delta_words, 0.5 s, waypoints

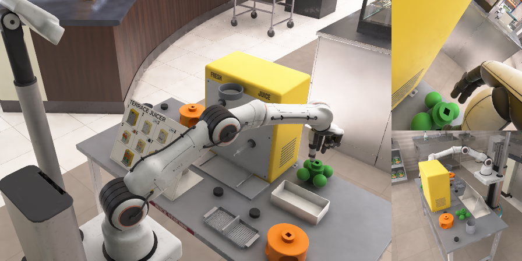R 481 980 1286, 0 100 0, 61 0 79, 57, tips 21 27 176, 34 106 178, 9 106 178, -14 57 94, -30 55 85. Base. Camera 1135, -1 56 83, 100 1 0

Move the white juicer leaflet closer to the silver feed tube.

R right 24 up 78 near 39 tipaway 2 cw 5 tipright 2 close 24t500513500i500488500m500488500r500500500l501500500 B500500500
